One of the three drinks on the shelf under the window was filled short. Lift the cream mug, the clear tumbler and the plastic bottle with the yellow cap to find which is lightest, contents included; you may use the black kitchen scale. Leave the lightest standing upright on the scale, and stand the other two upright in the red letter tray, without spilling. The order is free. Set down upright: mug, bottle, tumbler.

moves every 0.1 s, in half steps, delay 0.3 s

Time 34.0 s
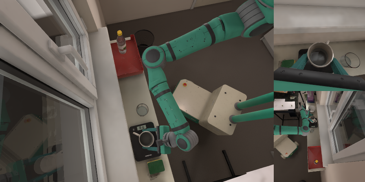C572 R505709247440580500500501600080e517644336

R477468611e481446599
R477474611503504500500e492468607
R477478611e500478610
R475482610500504500500e508480613
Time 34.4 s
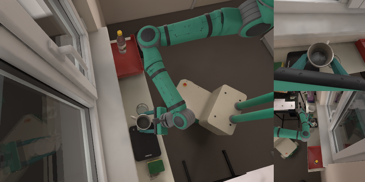C572 R501701269440580501503501600080e511635356

R474486612500504500500e515480616
R473488611502504501500e521480616
R472492612502504501500e529478614
R473498611500504500500e536480614
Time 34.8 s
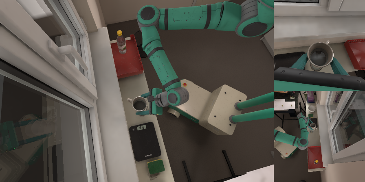C572 R496697293440580502505501600080e511630381

R473502611500504500500
R471504610503504500500
R471508610503504500500
R471510610500504500500e571504604
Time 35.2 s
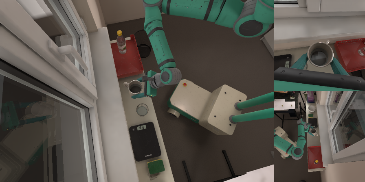C572 R490696317440580504507501600080e517626406

R471514610
R471520607500504500500
R472526605
R472532605502502501500
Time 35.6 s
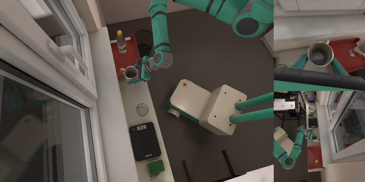C572 R484699341440580506510500600080e530624429

R471540602502502501500
R473548596
R476560586500502500500
R481570572
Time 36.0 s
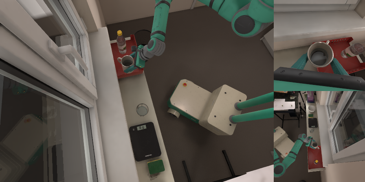C572 R477706363440580507511500599080e546624446

R487572550
R493566527
R497550510
R500536503
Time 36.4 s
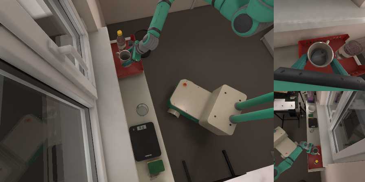C572 R472720381440580507512500599080e557627454

R501520498
R501512498
R501504498
R500504500500500500526
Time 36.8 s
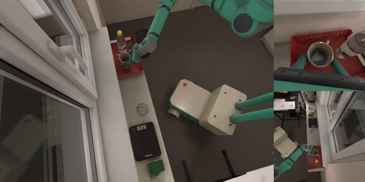C572 R472730383440580507512500599080e560635454

hold
hold
hold
hold
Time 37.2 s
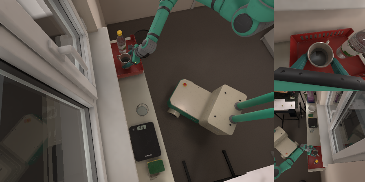C572 R472732383440580507512500599098e560636454

hold
R520474497
R541446495
R553428494
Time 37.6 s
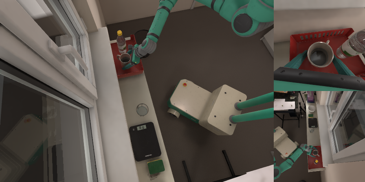C572 R472732383440580508512500599106e560636454

R559426486500498500513
R565430468500490500500
R567440444500484500500
R559456421500478497500
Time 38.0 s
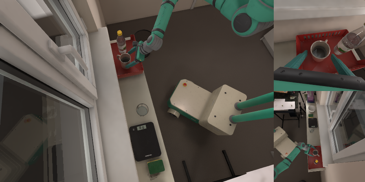C572 R480720382440580507512500599108e563631457

R547470403500474497500
R535486390500472500500
R526498384500468500500
R525504383500466497500
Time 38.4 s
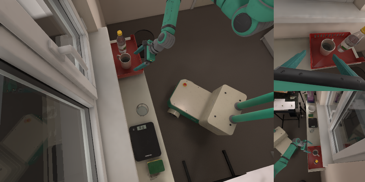C572 R493709368440580499499500600119e563623458

R528504385500468497500
R532504386500468500500
R534504387500466500500
R537504389498468499500
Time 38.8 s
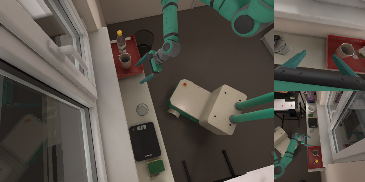C572 R500708344442580486476500597119e549625449

R540502389498470499500
R542502393498474499500e446524420
R539504400500478500500e452526419
R531508419500484500500
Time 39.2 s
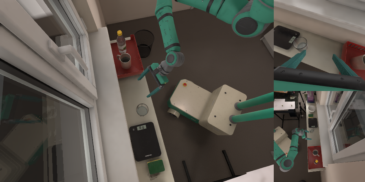C572 R507709319447581473454500589119e535627434

R519510442500490500500
R509506470498494499500
R503502490498498499500
hold
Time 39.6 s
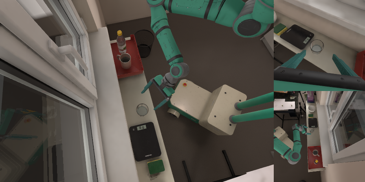C572 R515710300452581466441499581119e524632417

hold
R490518493
R477538484
R466558476
R460570469
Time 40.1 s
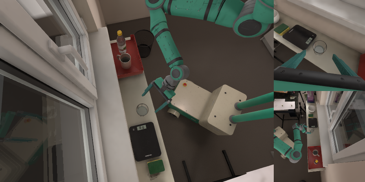C572 R515711297453581465440500580119e522634413

R460570469
R464560474
R474544481
R485528487
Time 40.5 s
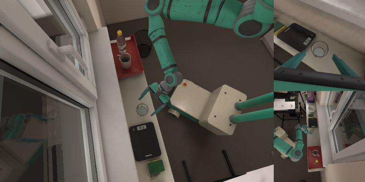C572 R509722292453581465440500580119e522640409

R492512494
R496504499
hold
R500500500500500500460
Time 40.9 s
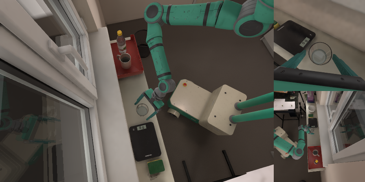C572 R503733288453581465440500580119e521646404

R500498500500500500460
R500498500500500500460
R500500500500500500460
R500500500500500500490
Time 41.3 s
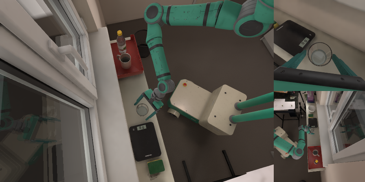C572 R502733288453581465440500580101e521646404

R500500500500500500490
R500500500500500500490
hold
hold
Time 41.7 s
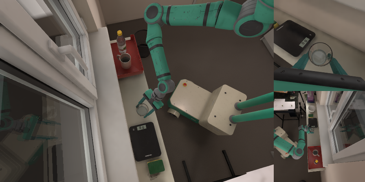C572 R503733288453581465440500580076e521646404

hold
hold
R500490500
R500480500
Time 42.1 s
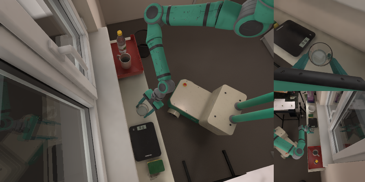C572 R503733288453581465440500580076e521646404

R498470499
R500464500
R502464501
R499472502
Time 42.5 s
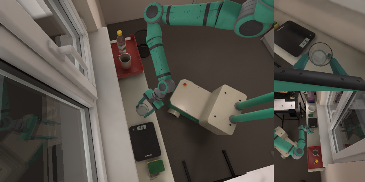C572 R503731288453581465440500580076e521645404

R500484500
hold
hold
hold
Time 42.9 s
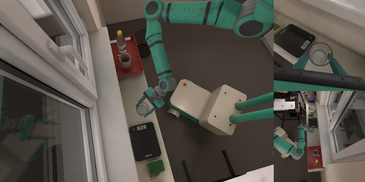C572 R502725288453581465440500580076e520640404

R500484486500502500500
R502470470500506500500
R505464445500514500500
R505464427499522502500
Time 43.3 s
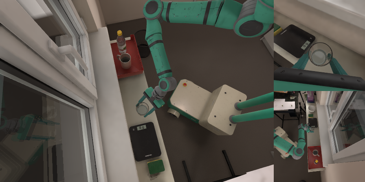C572 R503724288453581465440500580076e520640404

R507468414499528502500
R508474410500532500500
R509484408500534500500
R508492410499536502500
